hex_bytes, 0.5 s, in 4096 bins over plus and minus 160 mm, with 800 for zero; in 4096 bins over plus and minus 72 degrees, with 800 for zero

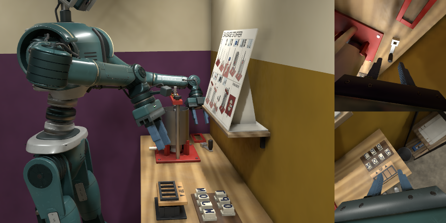R -15 300 1024, 40 91 -13, -32 0 -95, 40. L 159 405 1729, 15 86 -49, 95 0 30, 45. Base. Camera 1326, 0 20 98, 100 1 0

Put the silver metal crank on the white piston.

800800800800800800A1E928865A76800800800974800800800
